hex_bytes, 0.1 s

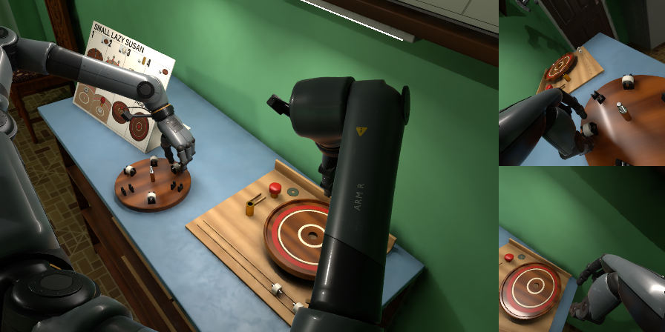R 175 447 484, 0 100 0, 80 0 60, 20, tips 17 21 124, 26 71 125, 6 44 75, -13 40 67. L -174 729 850, 0 100 0, -79 0 61, 20, tips 17 -21 123, 26 -71 125, 6 -44 75, -13 -40 66. Base. Camera 776, 3 65 76, 100 -4 0

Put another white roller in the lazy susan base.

7DD7B88F98027FB81CCB78008008008008008008008008008008008007BC7F572580280177EC90800800800800800800800800800800800800800800800
